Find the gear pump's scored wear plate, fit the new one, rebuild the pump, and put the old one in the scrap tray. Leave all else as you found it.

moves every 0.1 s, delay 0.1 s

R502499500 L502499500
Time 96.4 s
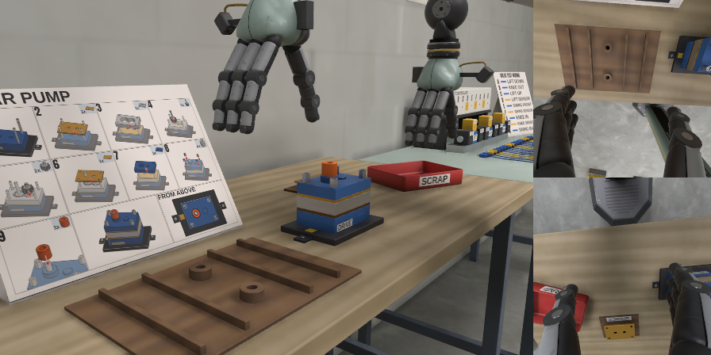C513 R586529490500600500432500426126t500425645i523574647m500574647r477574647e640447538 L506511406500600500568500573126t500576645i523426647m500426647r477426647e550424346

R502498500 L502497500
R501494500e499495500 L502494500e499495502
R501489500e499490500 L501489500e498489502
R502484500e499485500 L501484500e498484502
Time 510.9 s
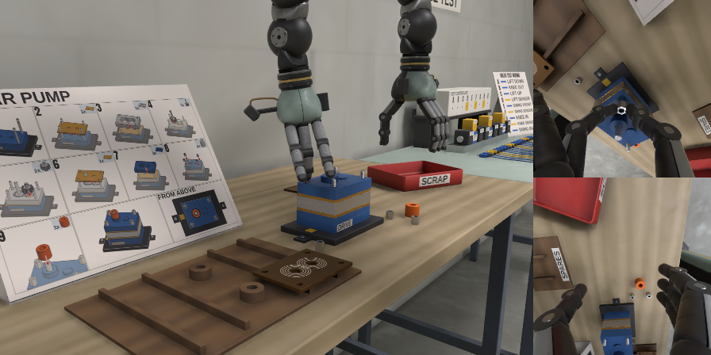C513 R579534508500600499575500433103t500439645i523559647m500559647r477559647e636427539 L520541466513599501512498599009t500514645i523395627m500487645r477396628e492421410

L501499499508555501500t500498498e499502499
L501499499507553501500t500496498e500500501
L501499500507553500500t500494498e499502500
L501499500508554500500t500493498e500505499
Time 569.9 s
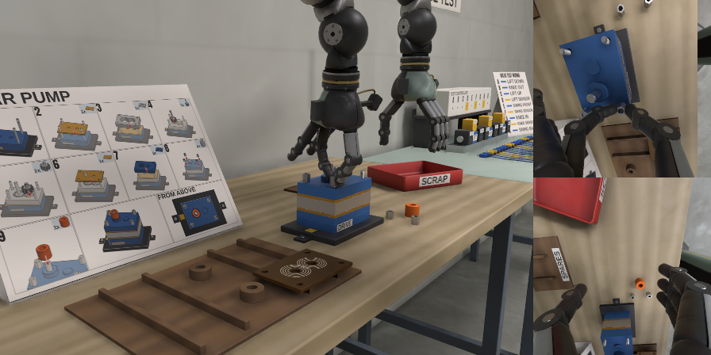C513 R579535508500600499575500433103t500439645i523559647m500559647r477559647e636426539 L532541454500599514543512411009t500512645i523397628m500486645r477400631e487448392

L500499498500547507500
L500499498500554507500
L499499499500555507500e499487505
L499499499500554508500
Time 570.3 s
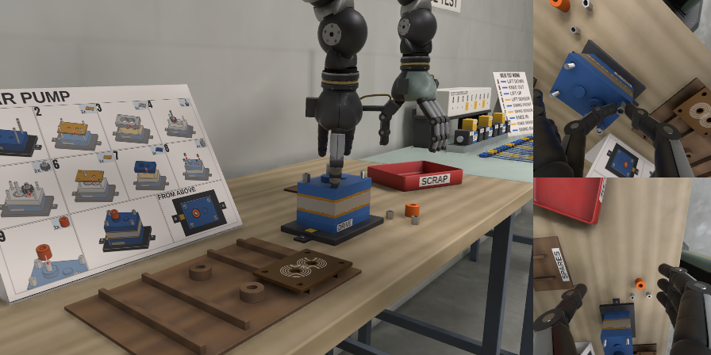C513 R579535508500600499575500433103t500439645i523559647m500559647r477559647e636426539 L531541454500599514468513406009t500512645i523397628m500486645r477400631e486442394

L500500499500554508500
L500500499499554508500e501488508
L500499500499554508500
L500499500499554507500e502486509
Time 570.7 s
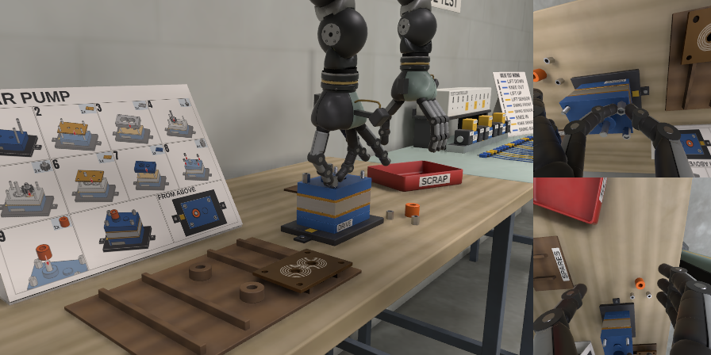C513 R579534508500600499575500433103t500439645i523559647m500559647r477559647e636426539 L530541455499599513408504461009t500513645i523397628m500486645r477400631e487437397

L500499500500555507500
L500499500500554507500e502485508
L501499501500554508500
L501499501500555508500
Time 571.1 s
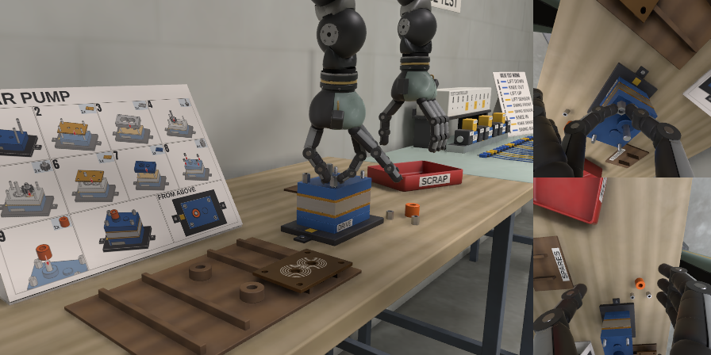C513 R579534508500600499575500433103t500439645i523559647m500559647r477559647e636426539 L531541456499599513409493542009t500513645i523397628m500487644r477400631e487430401

Re499500501 L501499500499554508500e504485510
L501499500499555508500
L502499500500555507500
L502499500500555507500
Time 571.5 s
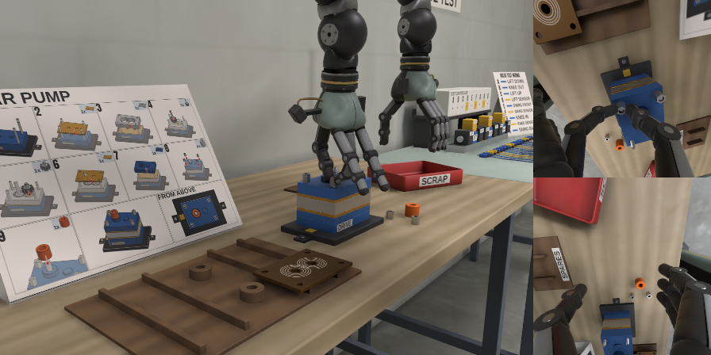C513 R579535508500600499575500433103t500439645i523559647m500559647r477559647e636426539 L531541456498599513471487595009t500513645i523397628m500487644r477400631e489424405

L502499499500554508500e502495505
L502499499500554508500
L502499499499554507500e500501501
L502499499499555507500e497507497
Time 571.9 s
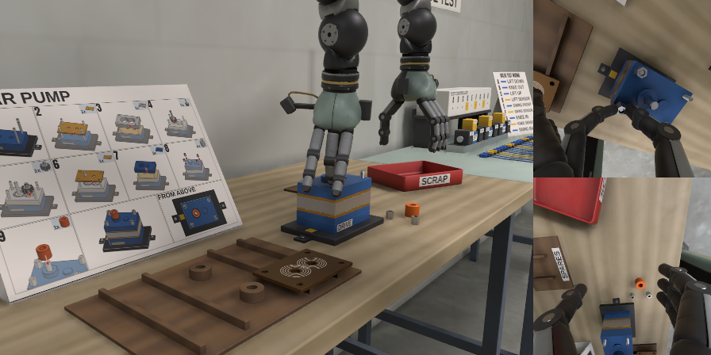C513 R579535508500600499575500433103t500439645i523559647m500559647r477559647e636426539 L532541456498599514551489585009t500513645i523397628m500487644r477400631e490422407

L502500498500554507500e498504497
L502500498500554507500e499502499
L501499498500551507500e499501500
L501499498500538505500
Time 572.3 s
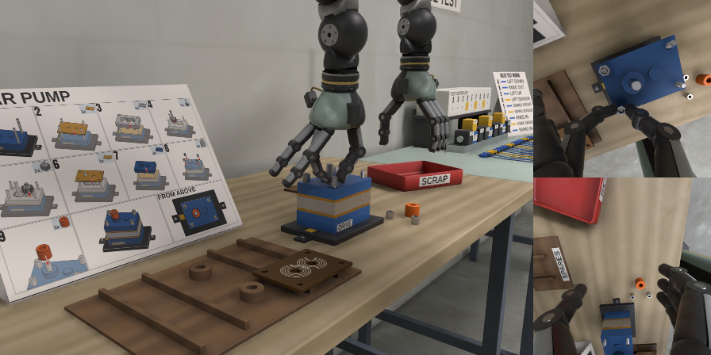C513 R579535508500600499575500433103t500439645i523559647m500559647r477559647e636427539 L532541455499599515598498521009t500513645i523397628m500486644r477399631e490423406

L501500498500524504500
L501500498500512502500
hold
hold
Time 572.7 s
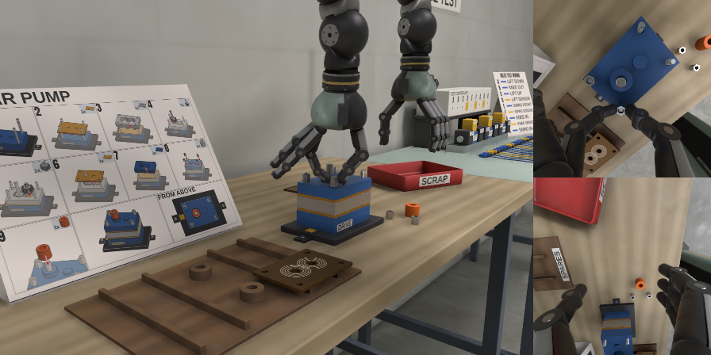C513 R579535508500600499575500433103t500439645i523559647m500559647r477559647e636427539 L532541455499599515600501498009t500512645i523397628m500486645r477399631e490422406

Lt500501500m500507497
L501499498500499500500t500501500m500502499r500499499
Lm500499500r500499500
L501499499500499500500
L501499499500494499500m500499500r500499500
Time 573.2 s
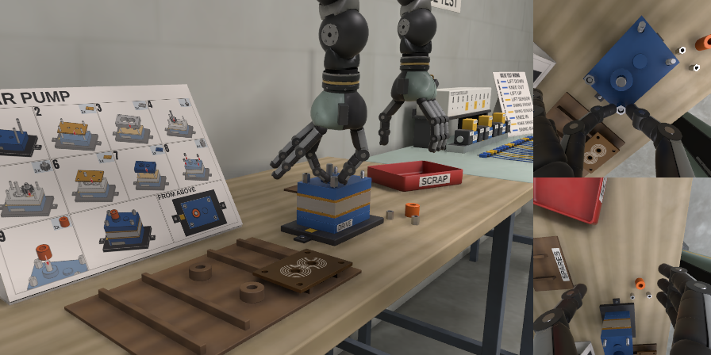C513 R579535508500600499575500433103t500439645i523559647m500559647r477559647e636427539 L533541455499599515600501499012t500514645i523397628m500484645r477400631e490422407

L500500499500486498500t500501500
L500500499501470496500t500503500m500498500
L500499499501454494500m500497500
L500499499501447493500m500498500
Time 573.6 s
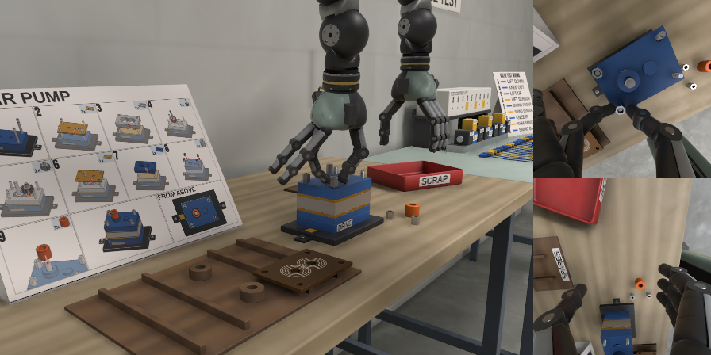C513 R579535508500600499575500433103t500439645i523559647m500559647r477559647e636427539 L533541455498599515591495542016t500516645i523397628m500482645r477400632e489426404

L500499500501445492500t500502500
L500500500501445492500t500505500m500499501r500498498
L499500499500446493500t500504500i500501501r500497498e498513494
L499500498500446493500
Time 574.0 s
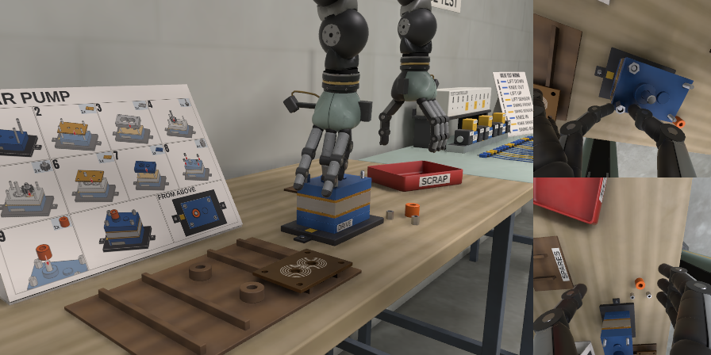C513 R579534508500600499575500433103t500439645i523559647m500559647r477559647e636426539 L532541456498599514529487595021t500519645i523397628m500480646r477400632e487433400

L500499499501445493500m500501501
L500499499501445492500
L500500499501446492500r500499499e500513494
L499500499501446493500t500502500
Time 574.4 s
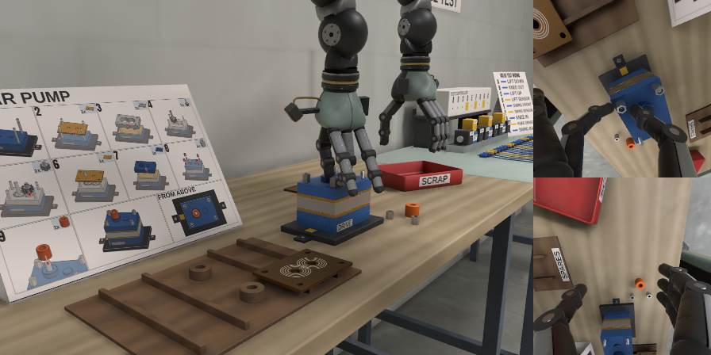C513 R579535508500600499575500433103t500439645i523559647m500559647r477559647e636426539 L531541456499599513448488585021t500520645i523397629m500481647r477398630e487439397

L500499499500445493500t500501500
L501499498500446492500
L500499498501446492500e500511493
L500499498501445493500
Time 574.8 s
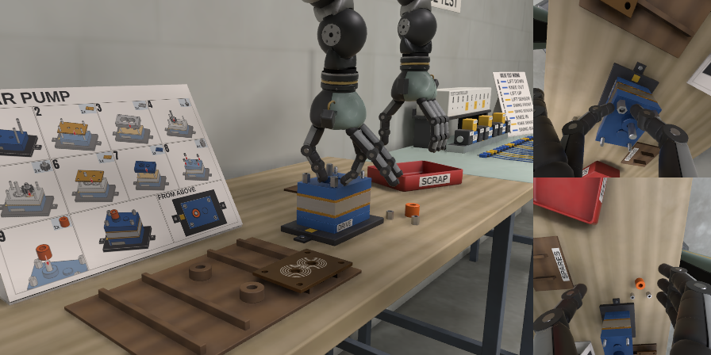C513 R579535508500600499575500433103t500439645i523559647m500559647r477559647e636427539 L530541456499599513402497518022t500521645i523397629m500481647r477398629e487444394

L501499499501445493500
L500500498501446493500
L500499498501445492500e500502498
L501496498500445492500e498494501
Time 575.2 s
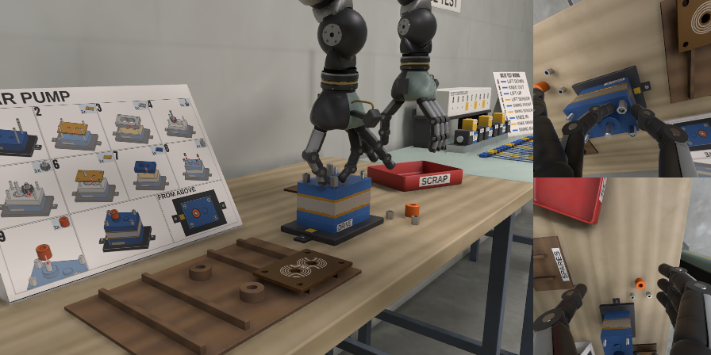C513 R579535508500600499575500433103t500439645i523559647m500559647r477559647e636427539 L530541455499599513421508439022t500521645i523397629m500481647r477398629e487448392

L501494499500446492500e499492503
L501496498501445492500e499494501
L501498498501445493500e500503498
L501501498501445492500
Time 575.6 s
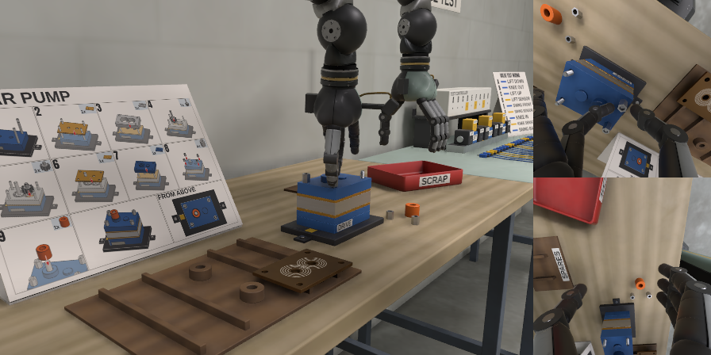C513 R579535508500600499575500433103t500439645i523559647m500559647r477559647e636427539 L531540454500599514492514401022t500521645i523397629m500481647r477398629e487447392

L500504499501448493500
L500504499500462495500e502508499
L501502500500480497500
L501500500500491499500
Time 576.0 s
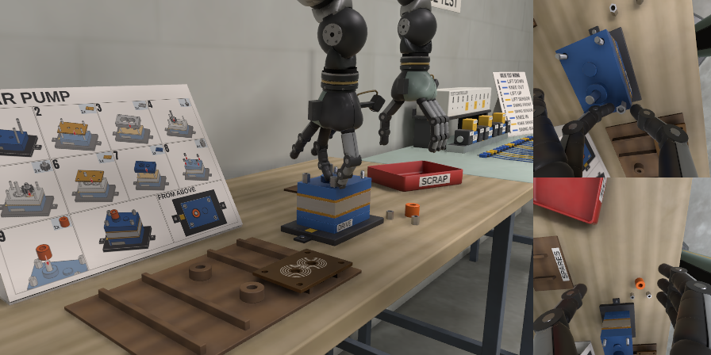C513 R579534508500600499575500433103t500439645i523559647m500559647r477559647e636426539 L531541454500599514548512413022t500521645i523397629m500481647r477398629e488451391

hold
hold
hold
Lt500492500i500499499m500510497r500499499
hold
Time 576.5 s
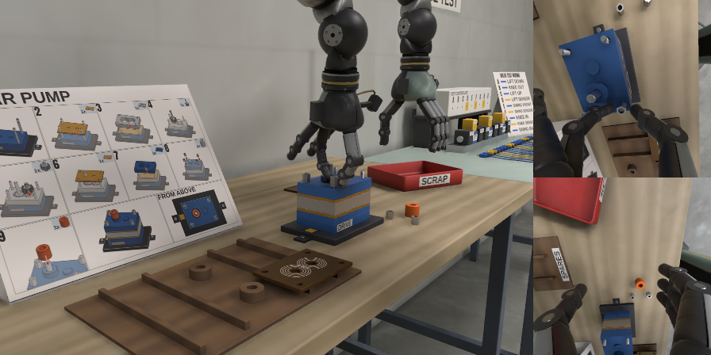C513 R579535508500600499575500433103t500439645i523559647m500559647r477559647e636426539 L532541454499599514550512414019t500520645i523397629m500483646r477398629e488451391

Lm500510497
Lm500509496
Lt500496499m500509496
Lt500495498
Lt500493498
Lt500492497
Lt500491497
hold
